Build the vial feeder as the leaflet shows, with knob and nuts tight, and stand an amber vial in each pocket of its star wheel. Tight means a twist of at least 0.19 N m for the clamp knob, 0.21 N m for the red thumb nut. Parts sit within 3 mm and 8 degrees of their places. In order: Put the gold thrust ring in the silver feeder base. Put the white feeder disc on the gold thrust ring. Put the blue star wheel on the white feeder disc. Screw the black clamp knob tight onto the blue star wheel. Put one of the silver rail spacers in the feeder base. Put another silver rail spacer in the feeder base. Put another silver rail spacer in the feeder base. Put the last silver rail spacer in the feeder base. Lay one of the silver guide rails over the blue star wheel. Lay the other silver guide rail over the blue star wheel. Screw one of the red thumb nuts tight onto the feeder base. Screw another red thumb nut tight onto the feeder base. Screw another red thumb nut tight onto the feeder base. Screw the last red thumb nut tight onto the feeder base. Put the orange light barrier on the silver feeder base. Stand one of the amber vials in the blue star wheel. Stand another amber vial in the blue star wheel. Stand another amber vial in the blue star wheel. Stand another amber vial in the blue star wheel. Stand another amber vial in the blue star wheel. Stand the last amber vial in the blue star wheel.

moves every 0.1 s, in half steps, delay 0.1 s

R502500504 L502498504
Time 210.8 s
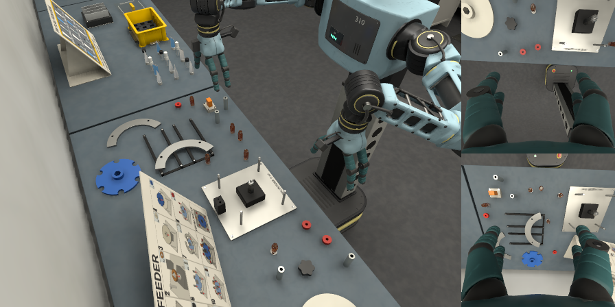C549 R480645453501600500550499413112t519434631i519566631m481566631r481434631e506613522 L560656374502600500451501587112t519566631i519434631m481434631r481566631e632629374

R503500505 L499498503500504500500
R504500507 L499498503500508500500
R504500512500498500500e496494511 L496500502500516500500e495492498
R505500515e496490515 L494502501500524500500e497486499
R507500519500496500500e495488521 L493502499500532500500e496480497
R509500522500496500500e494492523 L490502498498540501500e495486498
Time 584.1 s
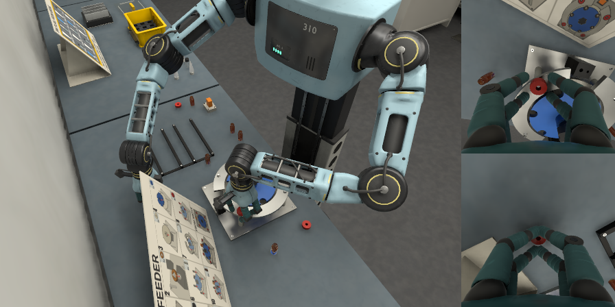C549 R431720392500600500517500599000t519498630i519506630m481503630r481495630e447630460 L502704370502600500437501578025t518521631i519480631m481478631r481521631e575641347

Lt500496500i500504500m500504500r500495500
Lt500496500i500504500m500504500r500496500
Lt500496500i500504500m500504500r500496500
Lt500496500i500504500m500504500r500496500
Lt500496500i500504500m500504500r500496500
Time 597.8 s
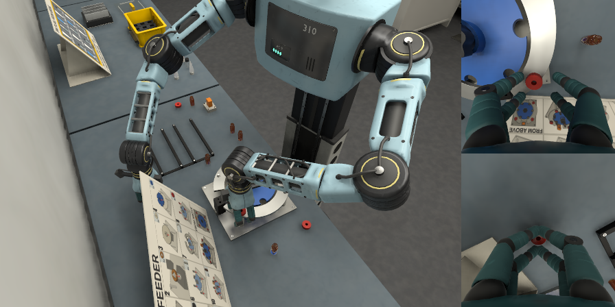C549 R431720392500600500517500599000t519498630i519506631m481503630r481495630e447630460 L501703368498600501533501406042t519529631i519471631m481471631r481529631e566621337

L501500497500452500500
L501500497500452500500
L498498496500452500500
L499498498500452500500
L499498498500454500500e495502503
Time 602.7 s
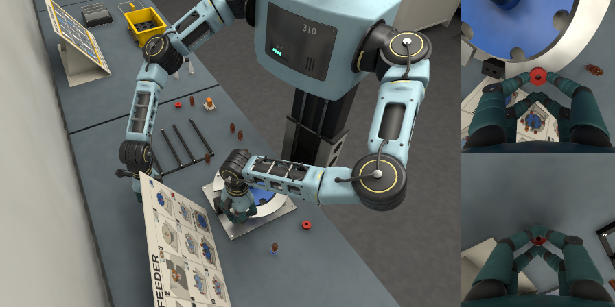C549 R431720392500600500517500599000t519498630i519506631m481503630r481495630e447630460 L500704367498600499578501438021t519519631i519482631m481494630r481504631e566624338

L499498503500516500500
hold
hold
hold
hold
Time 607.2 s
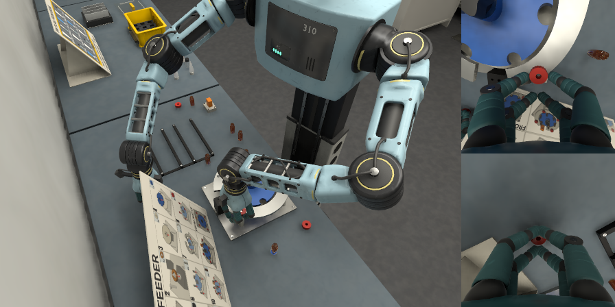C549 R431720392500600500517500599000t519498630i519506631m481503630r481495630e447630460 L498704367498600500560501420029t519523631i519478631m481490631r481508631e565623338

Lt499505500i500496500
Lt500497500
Lm500497500
Lt500497500
L503498501
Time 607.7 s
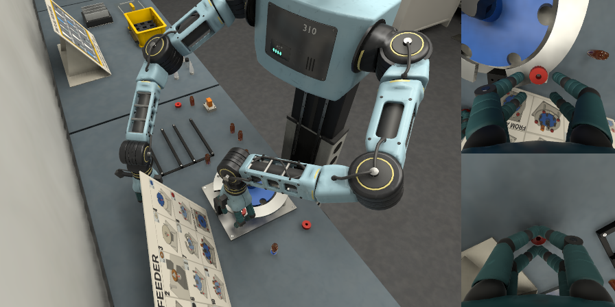C549 R431720392500600500517500599000t519498630i519506631m481503630r481495630e447630460 L498704367498600500560501420040t519528631i519472631m481473631r481528631e565623338

L503494501
L503484501
L504476503
hold
L503486501
hold
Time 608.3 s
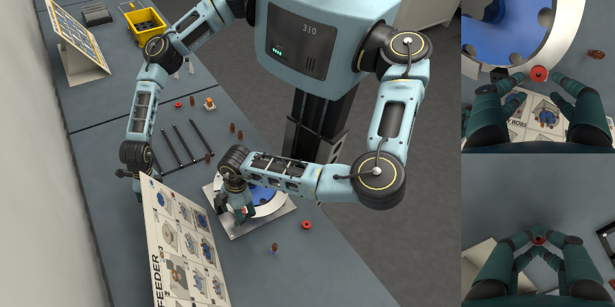C549 R431720392500600500517500599000t519498630i519506631m481503630r481495630e447630460 L499702368498600500560501420040t519528631i519472631m481472631r481528631e565622338

hold
hold
hold
L504494500500496500500t500497499i500505499m500504499r500495499
L506486499500490500500t500489497i500517496m500517496r500483496
L510474497500480500500t500495499i500507499m500507499r500493499
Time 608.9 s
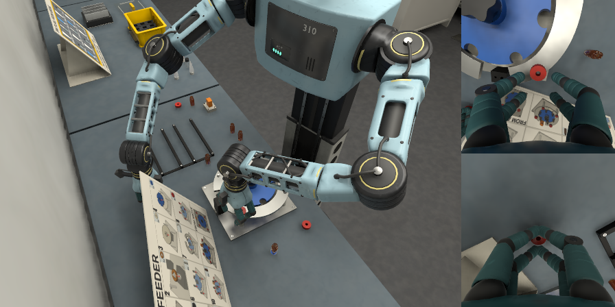C549 R431720392500600500517500599000t519498630i519506631m481503630r481495630e447630460 L499701367499600500561501421037t519527631i519474631m481474631r481526631e565622337

L513466495500472500500t500487497i500519494m500519494r500481494
L519464493502464499500t500504502i500493502m500493502r500507502e517484489
L523468493502458499500
L526478498502454499500
L530488501500452500500
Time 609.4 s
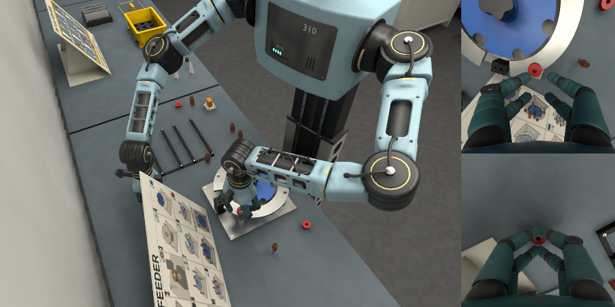C549 R431720392500600500517500599000t519498630i519506631m481503630r481495630e447630460 L502695366499600500576501435028t519523631i519479630m481479630r481521630e568619336

L533494503500452500500
L536498500500454500500
L537498502500454500500
L537498502500454500500
L535498503500452500500
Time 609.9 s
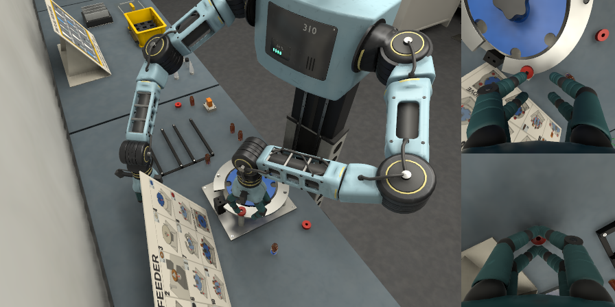C549 R431720392500600500517500599000t519498630i519506631m481503630r481495630e447630460 L508694366499600499593501463033t519525631i519475631m481476631r481525631e574620334

L535500503500452500500
L535500503500452500500
L538500503500454500500
L538500503500454500500e530498496
L537500502500454500500
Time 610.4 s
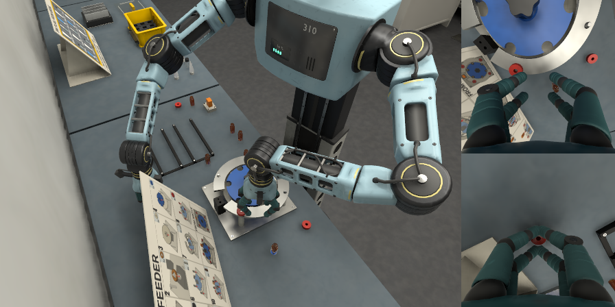C549 R431720392500600500517500599000t519498630i519506631m481503630r481495630e447630460 L513694367498600499600501491033t519525631i519475631m481476631r481525631e581621334

L537498502502452499500
L536498500501452497500
L535498503501452497500
L535500503499454498500
L535500503500454500500
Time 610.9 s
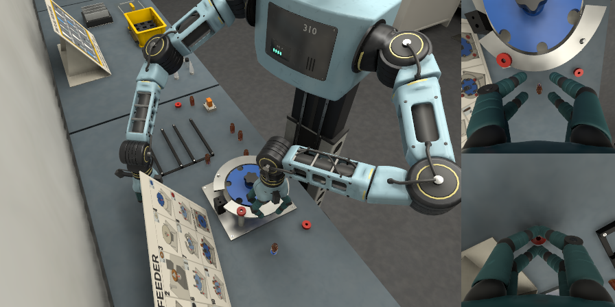C549 R432720392500600500517500599000t519498630i519506631m481503630r481495630e447630460 L521693367500600499596501526033t519525631i519475631m481476631r481525631e588621333

L533498503500454500500
L533498503500452500500
L532498502500452500500
L532498502500452500500
L535498503500454500500
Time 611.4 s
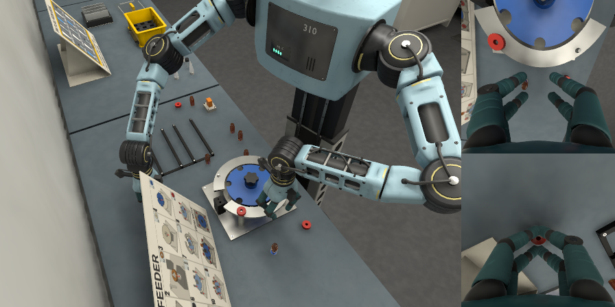C549 R432720392500600500517500599000t519498630i519506631m481503630r481495630e447630460 L527693367500600499583501556033t519525631i519475631m481476631r481525631e594621334

L536500504500454500500
L538500505500454500500
L538502503500452500500
L535500503500452500500
L534500501499452498500e529490503
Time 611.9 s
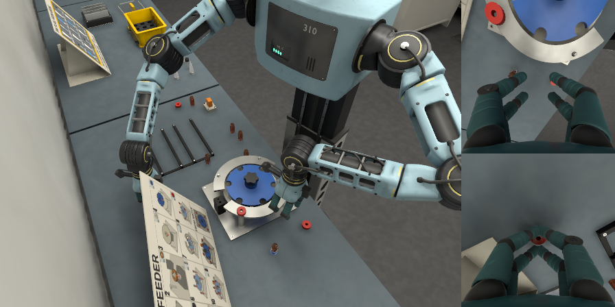C549 R432720392500600500517500599000t519498630i519506631m481503630r481495630e447630460 L534693367500600499561501579033t519525631i519475631m481476631r481525631e601621335

L534500501499454498500e527488504
L535504503499454498500
L537510506500454500500
L539516507500452500500
L540520509500452500500
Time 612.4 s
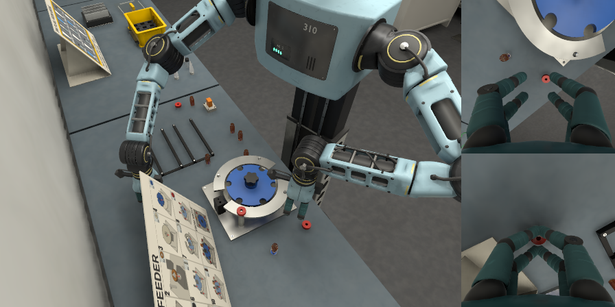C549 R431720392500600500517500599000t519498630i519506631m481503630r481495630e447630460 L540694367501600499533501594033t519525631i519475631m481476631r481525631e608619336

L540524509500452500500
L541528511500454500500
L540530509500454500500
L540536509500456500500
L533548508500464500500
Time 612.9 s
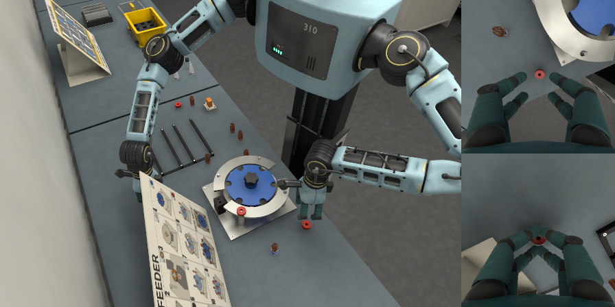C549 R432720392500600500517500599000t519498630i519506631m481503630r481495630e447630460 L548700368501600499501501600033t519525631i519475631m481476631r481525631e614619338

L523562506500472500500
L516566505500482500500
L507562505500488500500
L504552504
L502540504
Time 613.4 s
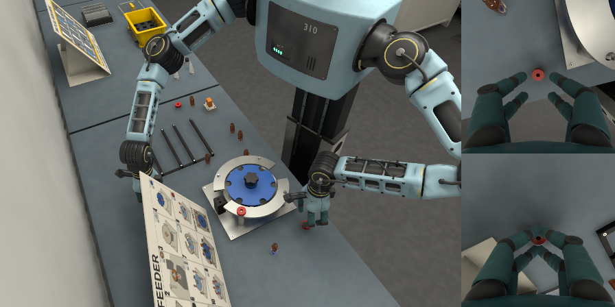C549 R432720392499600500517500599000t519498630i519506631m481503630r481495630e447630460 L552711369501600500485501599033t519525631i519475631m481476631r481525631e616622340

L502524504
hold
hold
L501500502
hold
hold
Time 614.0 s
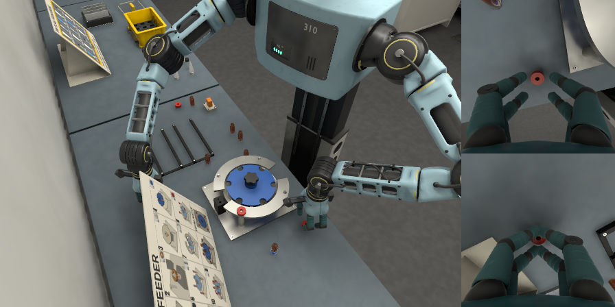C549 R432720392499600500517500599000t519498630i519506631m481503630r481495630e447630460 L552715369501600500484501599033t519525631i519475631m481476631r481525631e615624341

L498502501
L498506501
L500510500e491502496
L500514500
L500516500
L501516502
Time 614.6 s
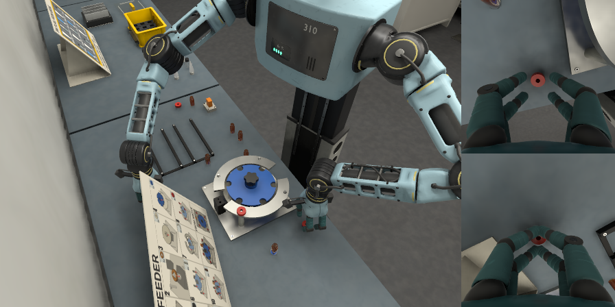C549 R432720392499600500517500599000t519498630i519506631m481503630r481495630e447630460 L552717369501600499484501599033t519525631i519475631m481476631r481525631e614625341

L501516502
L504516503
L503516501
L503516501
L501516502
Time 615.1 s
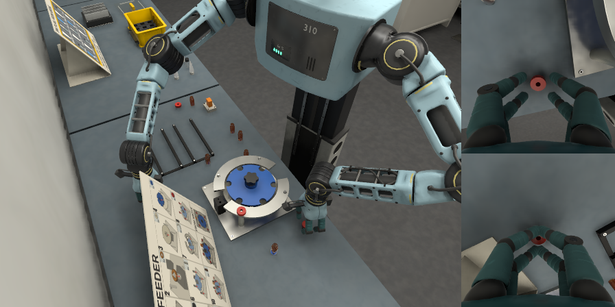C549 R432720392499600500517500599000t519498630i519506631m481503630r481495630e447630460 L552721369501600499484501599033t519525631i519475631m481476631r481525631e613626341

L502514504
L502510504
L502506504
L502504504
L501504502
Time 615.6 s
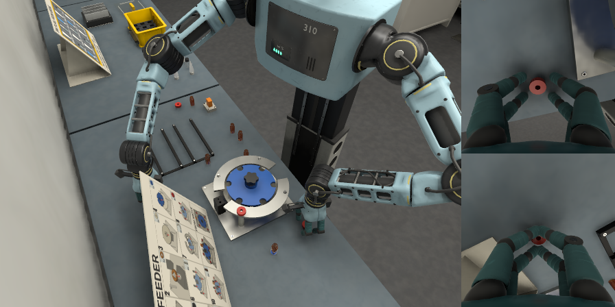C549 R432720392499600500517500599000t519498630i519506631m481503630r481495630e447630460 L552723369501600500484501599033t519525631i519475631m481476631r481525631e612627341

L501504502
hold
L501502502
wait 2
Lt500495500i500505500m500505500r500495500
L503500501
Lt500495500i500505500
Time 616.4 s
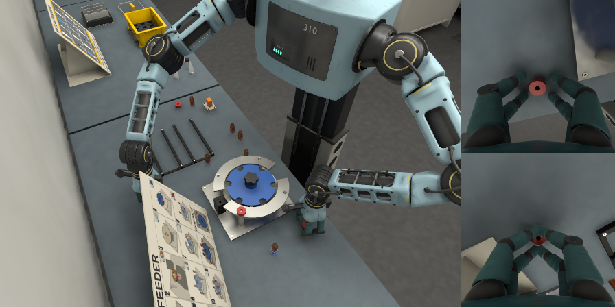C549 R432720392499600500517500599000t519498630i519506631m481503630r481495630e447630460 L552724369501600500484501599032t519524631i519475631m481476631r481524631e612628341

Lt500495500i500505500m500505500r500495500
Lt500495500i500505500m500505500r500495500
Lt500495500i500505500r500495500
Lt500495500i500505500m500505500r500495500
Lt500495500i500505500m500505500r500495500
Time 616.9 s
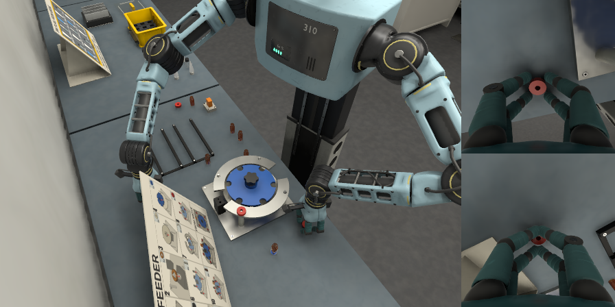C549 R432720392499600500517500599000t519498630i519506631m481503630r481495630e447630460 L552724369501600500484501599017t519516631i519483631m481483631r481517631e612628341

Lt500495500i500505500r500495500
Lt500495500i500505500m500505500r500495500
Lt500495500i500505500m500505500r500495500
Lt500495500i500505500m500505500r500495500
Lt500495500i500505500m500505500r500495500
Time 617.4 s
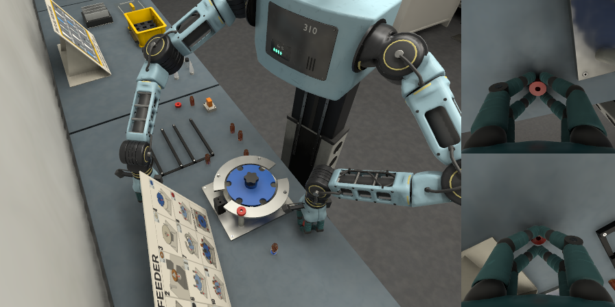C549 R432720392499600500517500599000t519498630i519506631m481503630r481495630e447630460 L552724369501600500484501599003t519509631i519489631m481490631r481510631e612628341

Li500501500m500505500r500500499
Lt500497498i500505498m500505498r500495498
Lt500494496i500510495m500509495r500491495
Lt500492495i500514493m500513493r500486494
hold
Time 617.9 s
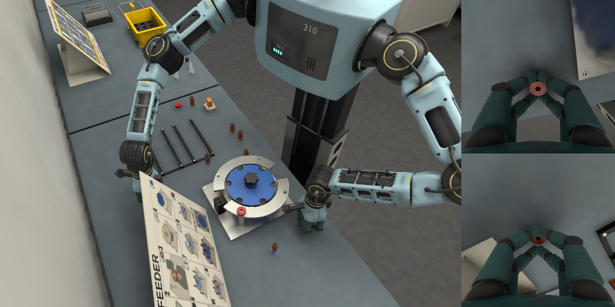C549 R432720392499600500517500599000t519498630i519506631m481503630r481495630e447630460 L552724369501600499484501599000t519506631i519492631m481493631r481508631e612628341

L501496502
L501490502
L500484500
L500482500
hold
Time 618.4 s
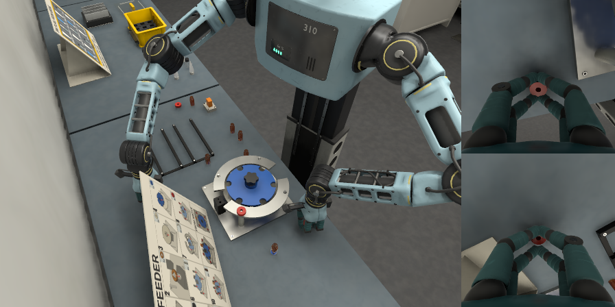C549 R432720392499600500517500599000t519498630i519506631m481503630r481495630e447630460 L552723369501600499484501599000t519505630i519493630m481494630r481506630e613627341

hold
hold
hold
L499484503
L499468503
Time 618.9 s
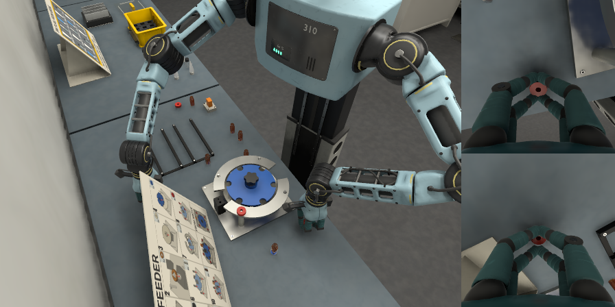C549 R432720392499600500517500599000t519498630i519506631m481503630r481495630e447630460 L552721369501600499484501599000t519505630i519493630m481494630r481506630e613626341

L496442504500498500500
L494424510
L485410519
L475406531
L456418551499502498500e454510485
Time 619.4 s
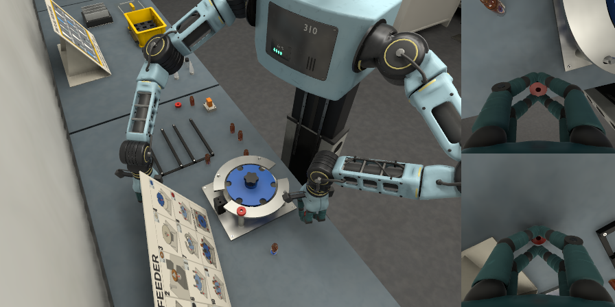C549 R432720392499600500517500599000t519498630i519506631m481503630r481495630e447630460 L550709370501600499483501599000t519505630i519493630m481494630r481506630e615623340

L439438571500504500500e424536487
L431456580499506498500e402552491
L431472580e397556500
L443490565500504500500e416548507
L462508548
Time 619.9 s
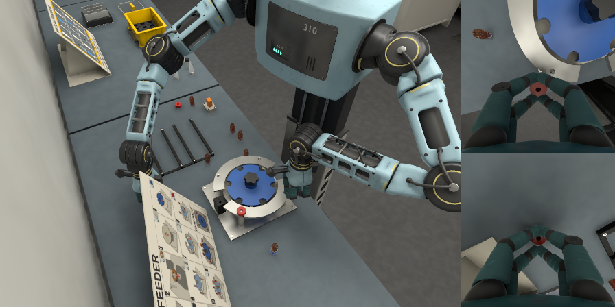C549 R431720392500600500517500599000t519498630i519506631m481503630r481495630e447630460 L539698383502600499486501599000t519505630i519493630m481494630r481506630e602629338

L481520530
L492522515
hold
L499508503
hold
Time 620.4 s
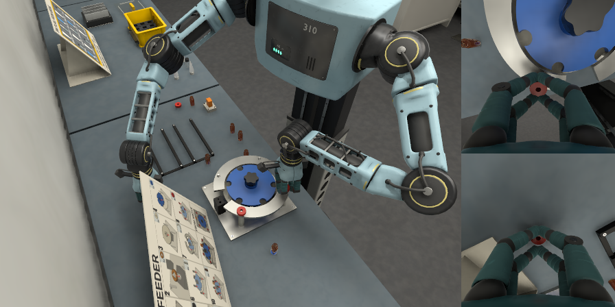C549 R432720392499600500517500599000t519498630i519506631m481503630r481495630e447630460 L535701388502600499487501599000t519505630i519493630m481494630r481506630e594634340

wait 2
L503502501
L504506503
hold
L504506503
hold
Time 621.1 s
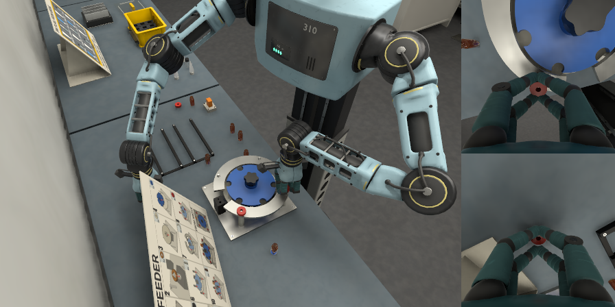C549 R432720392500600500517500599000t519498630i519506631m481503630r481495630e447630460 L535702388501600499487501599000t519505630i519493630m481494630r481506630e595634341

hold
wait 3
L504500500
L504502500
L504504500
L504504500
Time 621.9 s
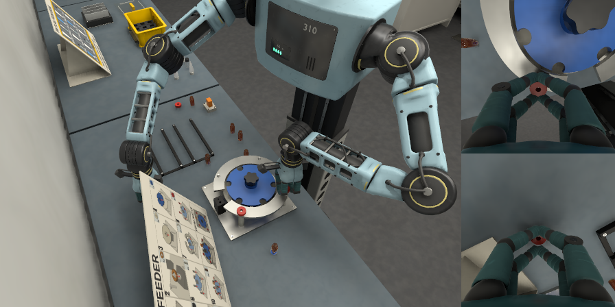C549 R431720392500600500517500599000t519498630i519506631m481503630r481495630e447630460 L535703388501600499487501599000t519505630i519493630m481494630r481506630e595634341

L502506499
L501498502
L503498501
hold
hold
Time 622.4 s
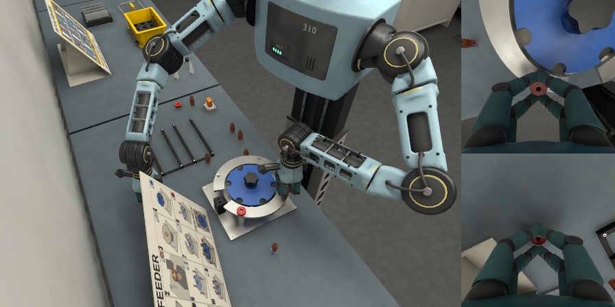C549 R431720392500600500517500599000t519498630i519506631m481503630r481495630e447630460 L535703388501600499487501599000t519505630i519493630m481494630r481506630e595635341

hold
hold
Lt499496498i500508496m500506497r500493497
Lt499495498m500507497
L503500501t499496498
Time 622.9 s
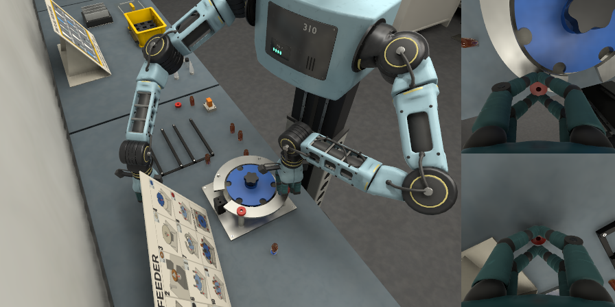C549 R431720392500600500517500599000t519498630i519506631m481503630r481495630e447630460 L535703388501600499487501599000t519505630i519493630m481494630r481506630e595634341

Li500508497m500507497
L503502501500504500500
L503502501500532500500
L503502501500568500500t500494498i500509496m500508496r500492496
L503502501500596500500i500510495m500509495r500491495
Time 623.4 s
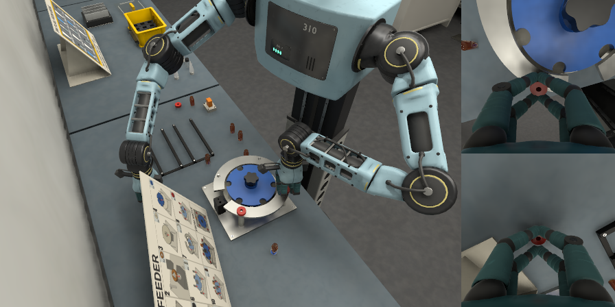C549 R431720392500600500517500599000t519498630i519506631m481503630r481495630e447630460 L535703388501600499494501600000t519505630i519493631m481494630r481506630e595634341

L503502501500610500500t500493497i500512494m500511495r500489495
L503502501500614500500
L503502501500616500500
L503500501500618500500m500510495
L503500501500618500500
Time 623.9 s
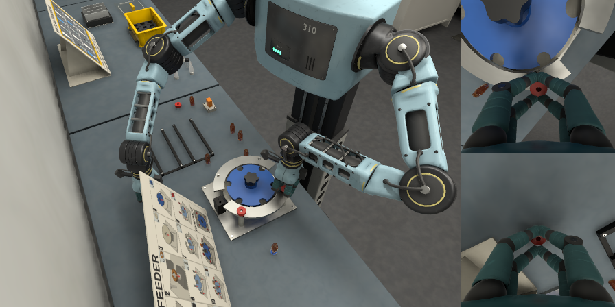C549 R431720392500600500517500599000t519498630i519506631m481503630r481495630e447630460 L536704388500600499563501578000t519505630i519493631m481495630r481506630e592631338

L503500501500618500500
L503502501500618500500
L504500500500618500500
L504500500500618500500
L504500500500616500500
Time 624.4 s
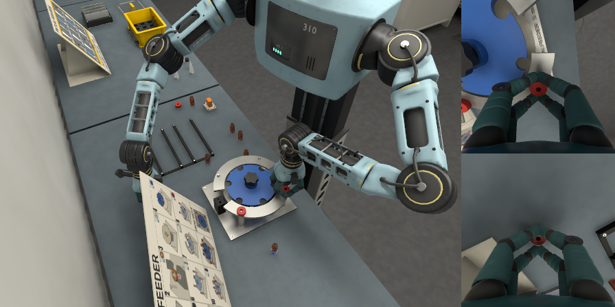C549 R431720392500600500517500599000t519498630i519506631m481503630r481495630e447630460 L536704388499600499600501509000t519505630i519493631m481495630r481506630e589627336

L504502500499616498500
L503502501499616498500r500490495
L503500501499618498500
L503500501500618500500
L504500500500618500500
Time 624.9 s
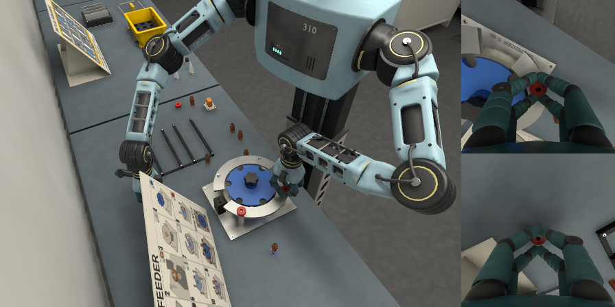C549 R431720392500600500517500599000t519498630i519506631m481503630r481495630e447630460 L536704388499600499576501435000t519505630i519493631m481494630r481505630e585623334

L504500500500618500500
L504500500500616500500
L504502500500616500500
L504500500500616500500
L504500500500618500500
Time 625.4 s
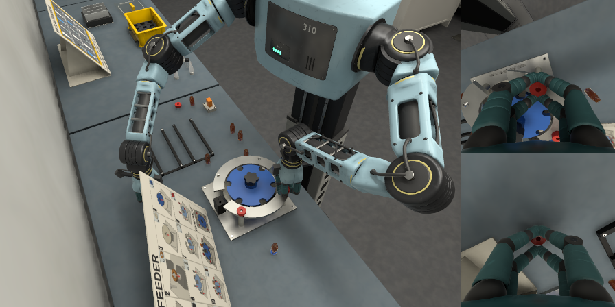C549 R431720392500600500517500599000t519498630i519506631m481503630r481495630e447630460 L537704388498600501507501400000t519505630i519493631m481494630r481505630e580618333

L504500500500618500500
L504502500499618498500
L504500500499616498500
L504500500500616500500
L504500498500616500500
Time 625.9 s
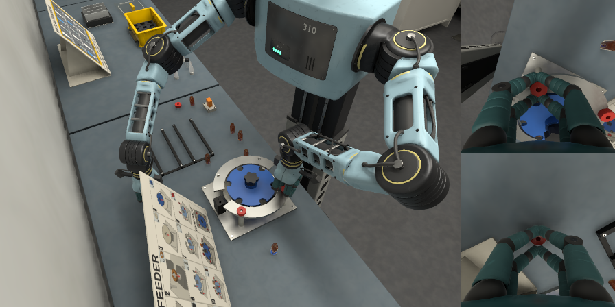C549 R431720392500600500517500599000t519498630i519506631m481503630r481495630e447630460 L536704387500600502434501425000t519505630i519493630m481495630r481506630e574612332

L504502498500618500500
L504500498500618500500
L502500499500618500500
L502500499500618500500
L502500499500616500500
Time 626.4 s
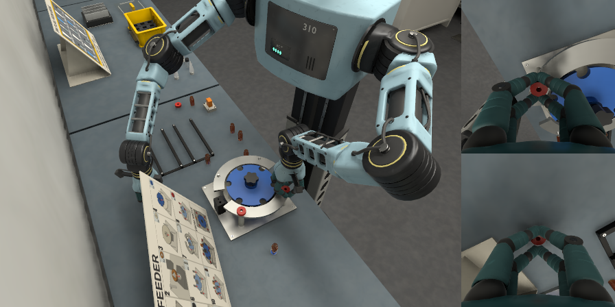C549 R431720392500600500517500599000t519498630i519506631m481503630r481495630e447630460 L536704387501600502400501495000t519505630i519493630m481495630r481506630e567604333

L502500499500612500500
L503500501500584500500
L503500501500550500500
Lt499495498i500510496m500508497r500491496
hold
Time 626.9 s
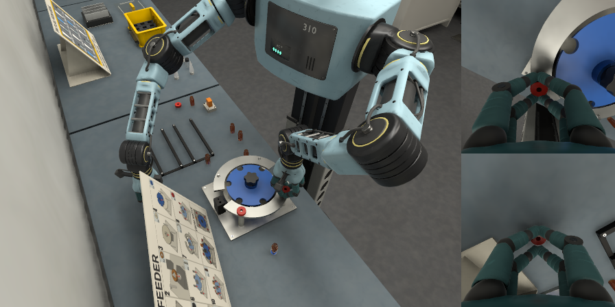C549 R431720392500600500517500599000t519498630i519506631m481503630r481495630e447630460 L536704387502600501415501552000t519505630i519493630m481495630r481506630e559597335

hold
Lt500494498i500511495m500509496
Lt500494497m500509495r500490495
Lt500499498i500505496m500503497r500496497
Lt499511500i500492499m500491500r500509500
Lt499518501i500482500m500481501r500518501
Lt499521501i500481501m500481501r500520501
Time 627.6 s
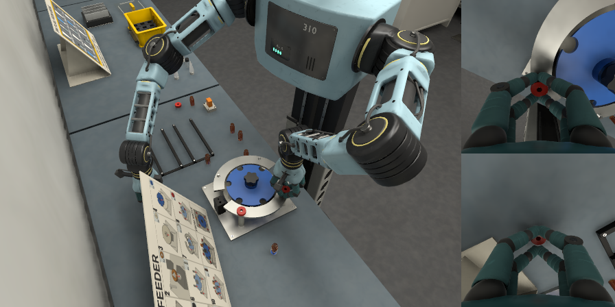C549 R431720392500600500517500599000t519498630i519506631m481503630r481495630e447630460 L536704387502600501415501553002t519509630i519491630m481492629r481509630e559597335

L501498502t500515501m500485501r500518501
Lt500506500r500508500
Lr500502500
Lm500499500
L503496501
L503492501e515504495
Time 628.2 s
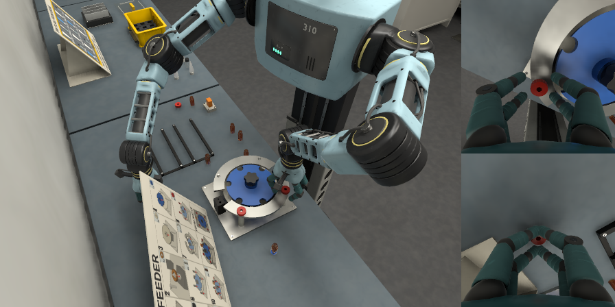C549 R431720392500600500517500599000t519498630i519506631m481503630r481495630e447630460 L536704387502600501415501553037t519527631i519474631m481474631r481527631e559597335

L503490501500490500500e529516487
L501492502500474500500e546536484
L501496502500444500500e569566481
L502500504498418501500e589590482
L504502500498398501500e588590492
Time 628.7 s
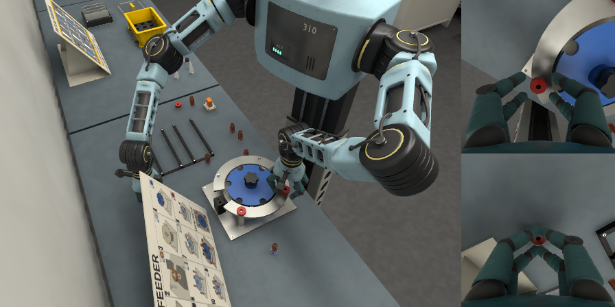C549 R431720392500600500517500599000t519498630i519506631m481503630r481495630e447630460 L536702387502600501408501539037t519527631i519474631m481474631r481527631e565601333

L504500498498388501500
L504500498498384501500
L503500501498384501500
L501498502500386500500
L503498501500386500500
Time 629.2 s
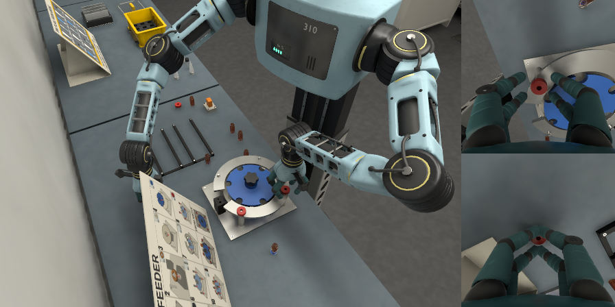C549 R432720392499600500517500599000t519498630i519506631m481503630r481495630e447630460 L536703387501600501406501465037t519527631i519474631m481474631r481526631e578615332

L503500501500386500500
L503502501498384501500
L501502502498384501500
L499500503498384501500
L499500503501384502500
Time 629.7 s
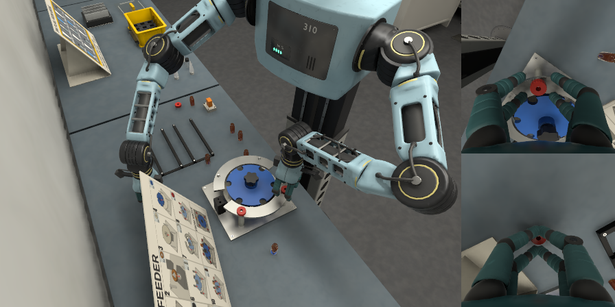C549 R432720392500600500517500599000t519498630i519506631m481503630r481495630e447630460 L537703387500600501459501409037t519527631i519474631m481474631r481526631e584621334

L499500503501384502500e521524510
L501500502500386500500
L501500502500386500500
L503500501500386500500
L502500499500384500500
